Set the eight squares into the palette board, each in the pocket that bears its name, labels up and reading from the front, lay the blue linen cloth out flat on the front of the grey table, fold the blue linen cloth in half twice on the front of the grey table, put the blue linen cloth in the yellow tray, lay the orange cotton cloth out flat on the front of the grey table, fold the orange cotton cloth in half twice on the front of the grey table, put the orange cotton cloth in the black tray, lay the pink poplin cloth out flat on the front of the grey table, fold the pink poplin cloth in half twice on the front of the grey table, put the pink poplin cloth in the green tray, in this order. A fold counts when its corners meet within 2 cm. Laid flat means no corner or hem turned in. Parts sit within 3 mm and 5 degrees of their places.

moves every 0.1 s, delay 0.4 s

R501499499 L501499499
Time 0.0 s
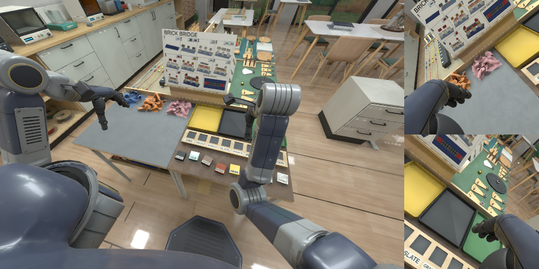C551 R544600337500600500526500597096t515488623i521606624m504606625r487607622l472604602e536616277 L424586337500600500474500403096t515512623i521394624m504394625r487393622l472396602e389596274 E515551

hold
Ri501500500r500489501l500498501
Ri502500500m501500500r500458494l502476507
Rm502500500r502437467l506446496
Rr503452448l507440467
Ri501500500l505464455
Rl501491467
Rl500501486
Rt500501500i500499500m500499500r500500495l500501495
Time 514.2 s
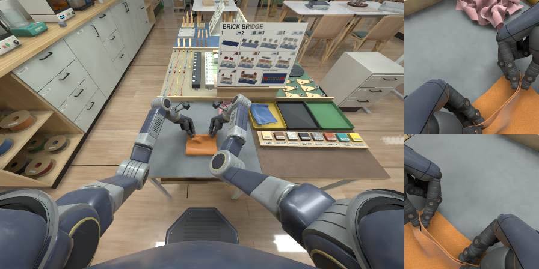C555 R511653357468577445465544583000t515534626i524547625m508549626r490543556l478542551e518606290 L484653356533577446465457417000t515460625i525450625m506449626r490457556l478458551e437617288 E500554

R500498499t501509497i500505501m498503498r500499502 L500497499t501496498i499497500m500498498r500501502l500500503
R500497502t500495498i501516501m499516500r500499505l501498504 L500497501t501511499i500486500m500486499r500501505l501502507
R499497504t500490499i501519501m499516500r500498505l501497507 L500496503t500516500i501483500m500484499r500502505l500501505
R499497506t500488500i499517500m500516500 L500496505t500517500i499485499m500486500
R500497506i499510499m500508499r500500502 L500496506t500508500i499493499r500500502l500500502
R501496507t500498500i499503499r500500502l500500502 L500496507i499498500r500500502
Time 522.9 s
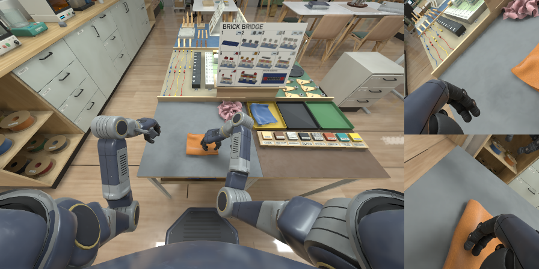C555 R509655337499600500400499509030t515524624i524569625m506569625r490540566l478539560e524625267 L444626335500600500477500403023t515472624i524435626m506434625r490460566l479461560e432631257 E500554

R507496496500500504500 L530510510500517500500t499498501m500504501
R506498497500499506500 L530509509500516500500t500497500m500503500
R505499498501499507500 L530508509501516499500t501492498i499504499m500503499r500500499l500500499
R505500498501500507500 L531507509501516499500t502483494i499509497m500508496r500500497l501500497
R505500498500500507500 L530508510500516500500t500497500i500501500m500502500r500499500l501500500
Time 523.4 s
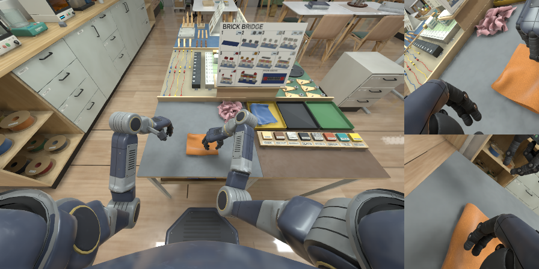C555 R511651336497600500400497509030t515524624i524569625m506569625r490540566l478539560e524624267 L458631339500600501453500412013t515468624i524440625m506439625r490460566l478461560e432630261 E500554

R505500497500500507500 L529508511500516500500t500496499i500501500m500503500r500499499l500500499
R505501498501500507500 L527507509501517499500t499508502i501496501m500496502r500500502l500500501e496491519
R506501498501500507500 L526506507501516499500t499507502m500496501l500500501
R505501498500499507500 L526508507501514500500
R505501498500499506500 L529510507500513500500
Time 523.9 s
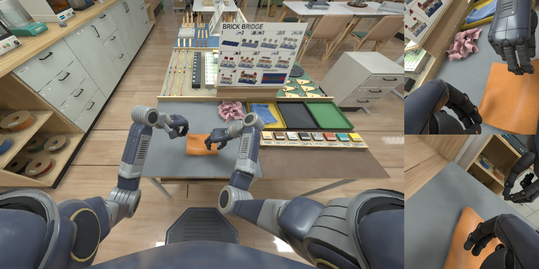C555 R513651335484599501402484509030t515524624i524569625m506569625r490540566l478539560e525625267 L474636345500600500428500430000t516458622i523445624m506446624r490460565l479461559e431628269 E500554

R506501498501500506500 L529511508500512500500
R506502498501500507500 L528511508501512499500
R506502497500500507500 L528511507501513499500
R506501497500500507500 L528511507500513500500
R505501498501500506500 L526510507500512500500
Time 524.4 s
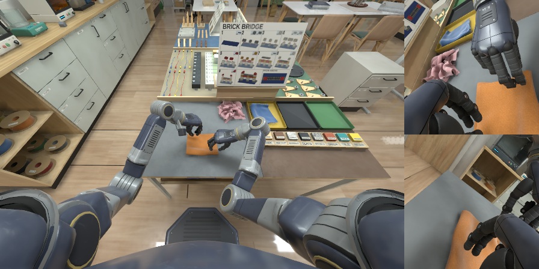C555 R516651334472596502404472508030t515524624i524569625m506569625r490540566l478539560e527625267 L490640350500600500412500453008t515465624i524442625m506442625r490460566l479461560e431623279 E500554

R504501498501500505500 L524509506501511499500
R503500498500499504500 L519507504501509499500
R502499499500499503500 L513505503501506500500
L507503501500503500500
hold
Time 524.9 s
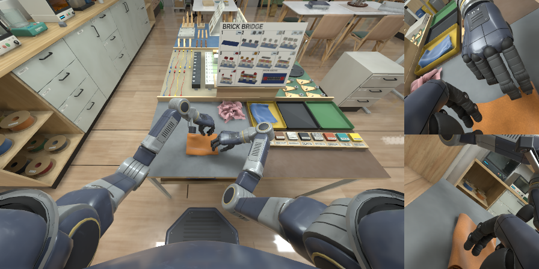C555 R518652333460592503409460507030t515524624i524569625m506569625r490540566l478539560e529626268 L505647354500600500403500475008t515465624i524442625m506442625r490460566l479461560e436617289 E500554

hold
hold
hold
R499501499 L500500499
R498502499 L501502500
R497503499 L502503500
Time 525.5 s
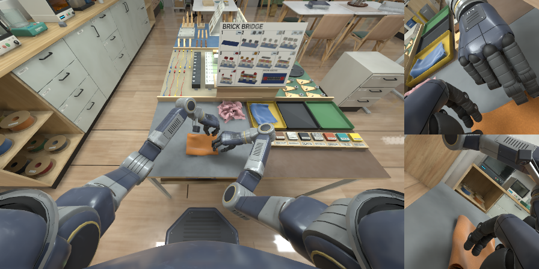C555 R519652333457590503410457507030t515524624i524569625m506569625r490540566l478539560e529626268 L510649356501600500401501483008t515465624i524442625m506442625r490460566l479461560e440614293 E500554

R496503498e497499499 L502503499
R494503498 L502504499
R492503499 L501506499
R492502499 L501506498
R492501499 L501505498
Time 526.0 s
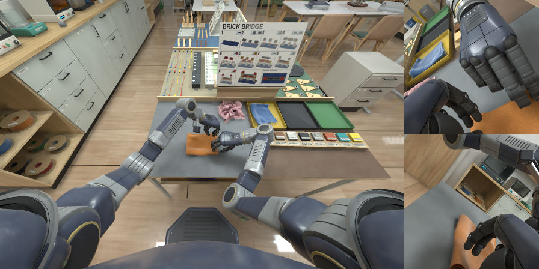C555 R518653333457590503410457506030t515524624i524569625m506569625r490540566l478539560e529626268 L510650356501600500401501483008t515465624i524442625m506442625r490460566l479461560e440614293 E500554

R493501499 L501504499
R494502498 L501503499
R497503498 L502503499
R499503499 L502502499
L501501499
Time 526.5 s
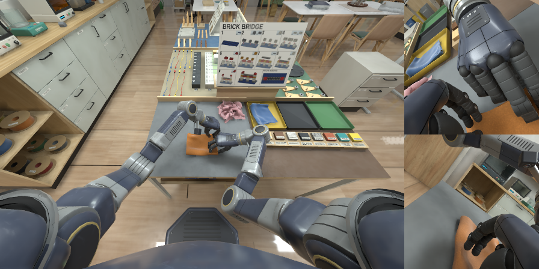C555 R514655333457590503410457506030t515524624i524569625m506569625r490540566l478539560e528626266 L511653356501600500401501483008t515465624i524442625m506442625r490460566l479461560e441615292 E500554

hold
Rt500497501
hold
Rt500496501
Rt500495501
hold
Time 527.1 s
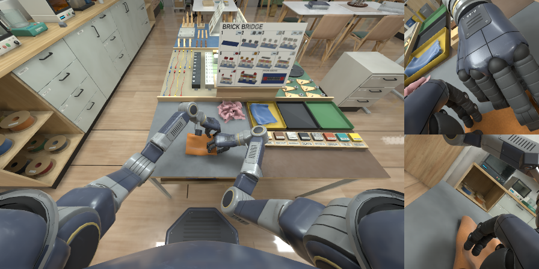C555 R513656333457590503410457507027t515527624i524569625m506569625r490540566l478539560e528627265 L512655356501600500401501483008t515465624i524442625m506442625r490460566l479461560e442615292 E500554

hold
Rt500494501 L499499500
hold
Rt500493501 L500499499
hold
L500501499
L500504498
Rt500493501 L500506498
L500505499
Rt500492501 L501502500
L501500501
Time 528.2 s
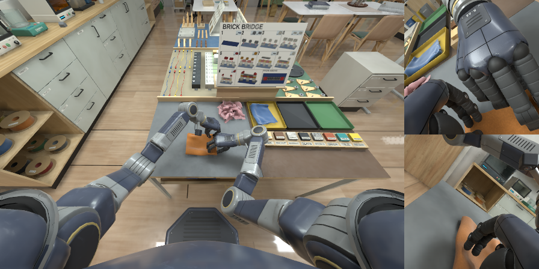C555 R513656333457590503410457506028t515526624i524569625m506569625r490540566l478539560e528626265 L511655356501600500401501483008t515465624i524442625m506442625r490460566l479461560e442615292 E500554

L501500502
Rt500492502 L501500502i500499501
L500500502
L500500503i499499501
Rt501491501 L500500503t500499500m500500501
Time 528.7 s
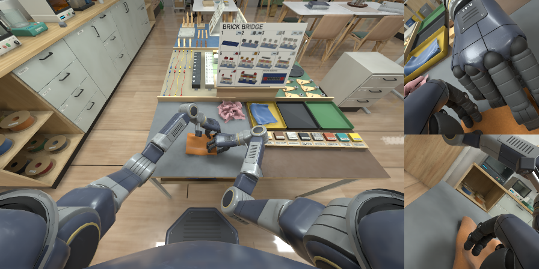C555 R513656333457590503410457506029t515525624i524569625m506569625r490540566l478539560e528626266 L512657356501600500401501483008t515465624i524442625m506442625r490460566l479461560e442615292 E500554

L500500502
L500501501
hold
Li501500500
Rt500491500
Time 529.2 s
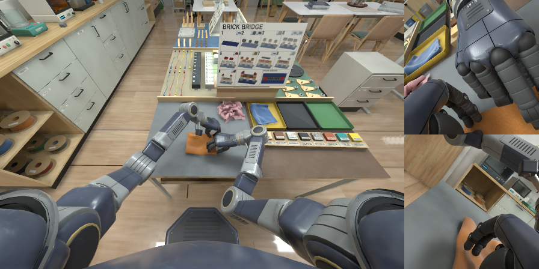C555 R513656333457590503410457506029t515525625i524569625m506569625r490540566l478539560e528626266 L512657358501600500401501483008t515465624i523442626m506442625r490460566l479461560e443614293 E500554

Li501500499m500499500
Rt500490500 Li500499499
Rt500491501
L500500499
L500500500
Rt500492502 L500500502
Lt500501500i500500501
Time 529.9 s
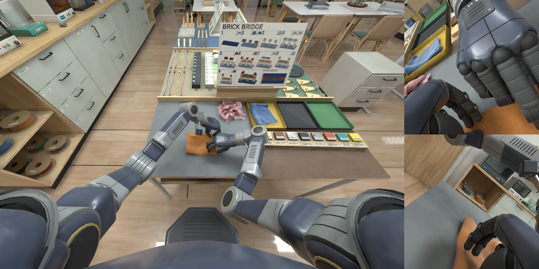C555 R512656333457590503410457506030t515524624i524569625m506569625r490540566l478539560e528626266 L512657358501600500401501483008t515464625i524441625m506442625r490460566l479461560e443614293 E500554

L500500502
L500500503
L500499503
hold
L500500500
hold
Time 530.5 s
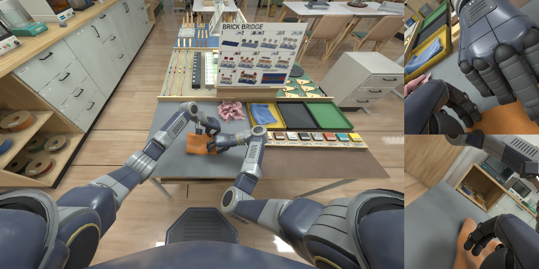C555 R513655333457590503410457506030t515524625i524569625m506569625r490540566l478539560e528626266 L512657359501600500401501483008t515465624i524442625m506442625r490460566l479461560e443613294 E500554

hold
R501502499 L500495499
R502501499 L499489499
R503499499 L497482499t499500500
R505497499t500492500 L495477499
R507497499t500494500 L489477497500497500500
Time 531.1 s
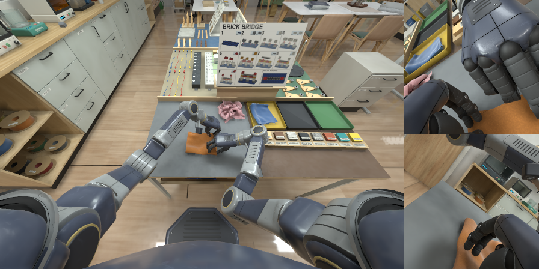C555 R513655333457590503410457506030t515524625i524569625m506569625r490540566l478539560e528626266 L512657360501600500401501483008t515465624i524442626m506442625r490460566l479461560e443613294 E500554

R508497499t500497499 L483481494500493500500
R507497499t500501500 L478485491500490500500
R506497498t500505499 L475488491500487500500e483511485
R504496499t500507499 L473488491500486500500
R502494500500501498500 L472488490500487500500
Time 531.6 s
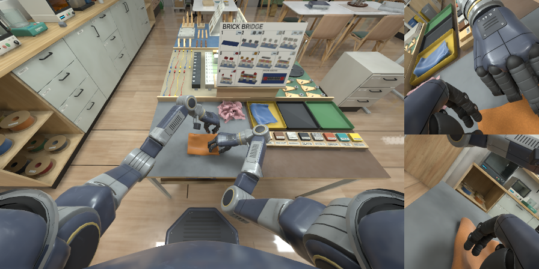C555 R515654333457590503410457507037t515517625i524569625m506569625r490540566l478539560e528626266 L509647359501600501402501481009t515465624i524441626m506441626r490460566l479461560e441612294 E500554

R500495500500502497500t500503500 L472488490500487500500
R499496499500502497500 L471489489499487500500
R499496499500501496500 L469490488499488501500
R499496499500501496500 L469490489500488501500
R498496499499501497500 L471490490500487500500
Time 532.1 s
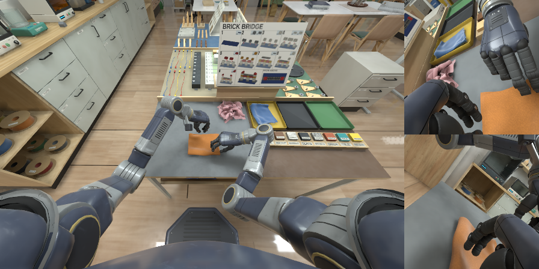C555 R517652333458591503410458507031t515523624i524569625m506569625r490540566l478539560e528626267 L495640355501600501409502459009t515465624i524441626m506441626r490460566l479461560e433619286 E500554

R498496500499502496500 L473491490500486500500
R499495500500502496500 L473492489499485501500
R499495500500501497500 L472492488499484501500
R499495500500501497500 L472492488500484500500
R499495500500502496500 L473492487500485500500
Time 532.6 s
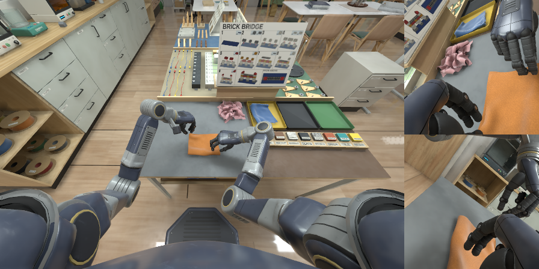C555 R517651333464593503407464510030t515524624i524569625m506569625r490540566l478539560e528626266 L479634349501600502422502438009t515465624i524441626m506441626r490460566l479461560e429624275 E500554

R499494500500502496500 L473493487499485501500
R499494500499501496500e495497503 L471494487499485501500
R498495500499501496500 L471494487500485500500
R498495500500502496500 L473493488500485500500
R499495500500501497500 L475493489499485501500
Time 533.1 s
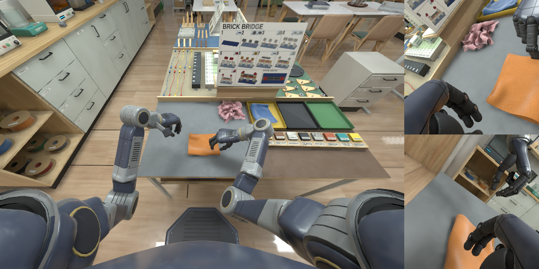C555 R517648334471596504405471513030t515524624i524569625m506569625r490540566l478539560e527626266 L464630343501600501443502418009t515465624i524441626m506441626r490460566l479461560e429628266 E500554

R500496500500501497500 L478494490500487501500
R500497500 L482496492500490500500
R500497499500501499500 L487497493500493500500
L493498496
L498499498
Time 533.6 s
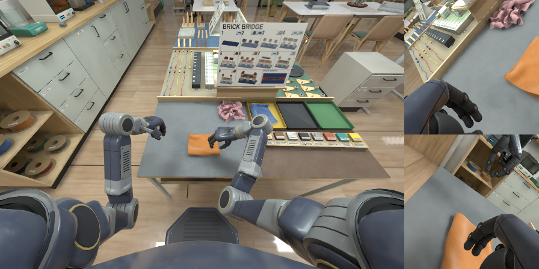C555 R516646334478598503404478516030t515524624i524569625m506569625r490540566l478539560e525625266 L448627337500600501469501405009t515465624i524441626m506441626r490460566l479461560e431630259 E500554

R500500499
hold
hold
hold
R503499495500502501500
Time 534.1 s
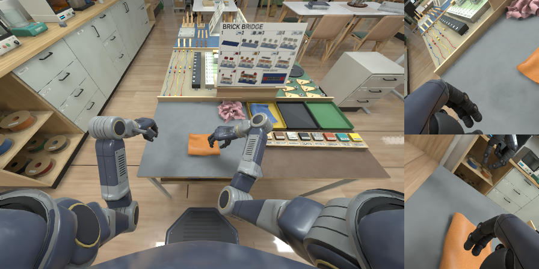C555 R516645334480598504404480517030t515524624i524569625m506569625r490540566l478539560e525625266 L442626334500600501480501402009t515465624i524441626m506441626r490460566l479461560e431631257 E500554

R506498490501505502500
R510496484502509504500
R513495480502511505500
R515495476502513506500e517512462
R515496475503514506500
R513497480503511505500
R511496487502507504500e565506460
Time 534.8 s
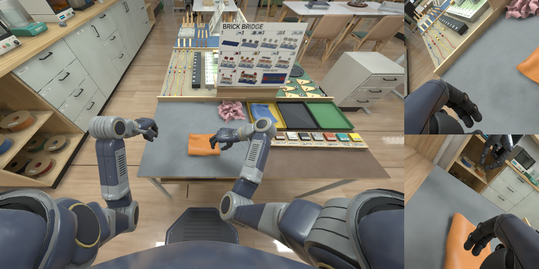C555 R518644330477597506406477524030t515524624i524569625m506569625r490540566l478539560e527628260 L442626334500600501480501402009t515465624i524441626m506441626r490460566l479461560e431631257 E500554

R508496490502506503500e577497464
R507497489501506503500e567489466
R507498486501507504500
R509497483502509505500
R510497482502510505500
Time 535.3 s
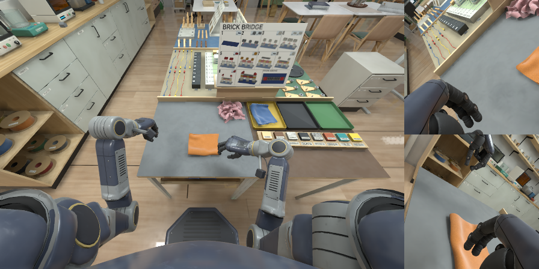C555 R525641321471594516415467541030t515524624i524569625m506569625r490540566l478539560e549634237 L442626334500600501480501402009t515465624i524441626m506441626r490460566l479461560e431631257 E500554

R508497484502509505500
R505498489502506504500
R503499495
hold
R500500499
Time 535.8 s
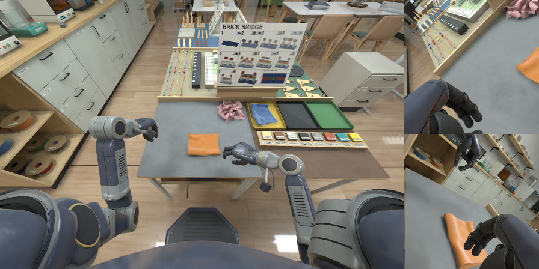C555 R529640313468592524425460553030t515524624i524569625m506569625r490540566l478539560e574625217 L442626334500600501480501402009t515465624i524441626m506441626r490460566l479461560e431631257 E500554

hold
hold
Re485507502
Re473512503
Re471511504
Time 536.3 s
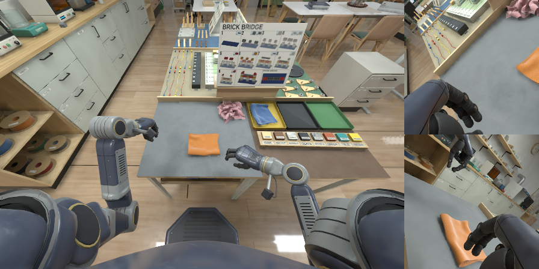C555 R531639311466590527429456556030t515524624i524569625m506569625r490540566l478539560e576622211 L442626335500600501480501402009t515465624i524441626m506441626r490460566l479461560e431631257 E500554

Re473509505
Re474507506
Re476506506
Re479505506
Re481505506
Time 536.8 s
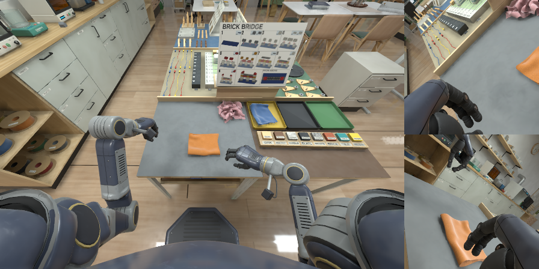C555 R531639311466590527429456556030t515524624i524569625m506569625r490540566l478539560e567625211 L442626335500600501480501402009t515465624i524441626m506441626r490460566l479461560e431631258 E500554

Re482504507
Re483503506
Re484503506
Re485502506
Re486502506
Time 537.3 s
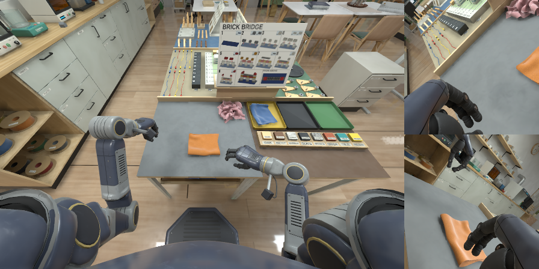C555 R531639311466590527429456556030t515524624i524569625m506569625r490540566l478539560e555628214 L442626335500600501480501402009t515465624i524441626m506441626r490460566l479461560e431631257 E500554

Re487501506
Re487501506
Re488501506
Re489501506
R500500501500499500500 L505501501500502500500
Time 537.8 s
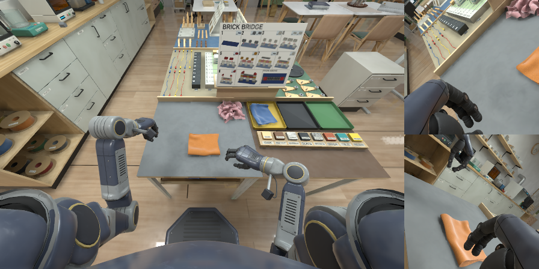C555 R531639311466590527429456556030t515524624i524569625m506569625r490540566l478539560e546629217 L442626335500600501480501402009t515465624i524441626m506441626r490460566l479461560e431631257 E500554

R499501502500498500500 L510503503500505500500
R499502504500496500500 L516505505500509500500
R499502507500494500500 L521506507500511500500
R498502509500493500500 L525507509500513500500
R498503509500493500500 L527508510500515500500
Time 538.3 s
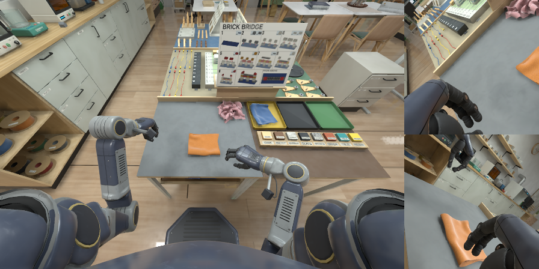C555 R531639311466590527429457555030t515524624i524569625m506569625r490540566l478539560e540630220 L443626335500600501479501402009t515465624i524441626m506441626r490460566l479461560e431631258 E500554

R498504508500493500500 L528508509501516500500e495497509
R498504509500493500500 L529508507501516500500
R497504509500492500500 L529508508500515499500
R497505510500492500500 L529507510500515499500
R498505509500492500500 L529507510501515500500
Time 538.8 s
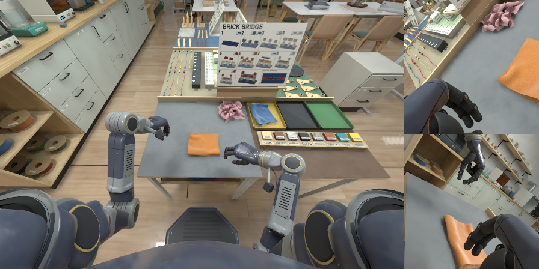C555 R530641315463590523423457548030t515524624i524569625m506569625r490540566l478539560e544632228 L454630339500600500458500409009t515465624i524441626m506441626r490460566l479461560e431630261 E500554

R498504508500493500500 L529507509501515500500
R498503507500493500500 L527507508500516499500
R498503508500492500500 L526508508500516499500
R497503508500492500500 L526509509500515500500
R497504507500493500500 L526509508498514500500
